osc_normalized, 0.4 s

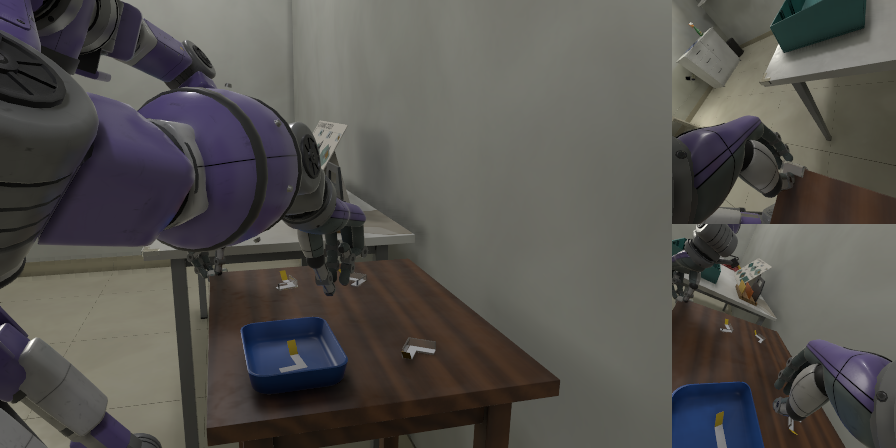R 388 -99 111, 15 18 -97, 61 76 23, 11, tips 14 34 124, 24 60 125, 6 60 125, -10 40 66. L 230 294 10, 14 -19 -97, 69 -68 24, 13, tips 16 -35 123, 24 -64 126, 6 -63 126, -11 -44 55. Base. Camera 256 -712 331, 21 95 -23, 98 -22 0

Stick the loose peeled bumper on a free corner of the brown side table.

[0.000, 0.000, 0.000, 0.000, 0.000, 0.000, 0.76, 0.000, 0.000, 0.000, 0.000, 0.000, 0.000, 0.000, 0.000, 0.000, 0.000, 0.000, 0.000, -0.021, 0.018, 0.021, 0.000, 0.000, 0.000, 0.59, -0.001, 0.025, 0.002, 0.006, -0.030, 0.002, -0.001, -0.026, 0.003, 0.000, 0.000, 0.000, 0.000, 0.000, 0.000]
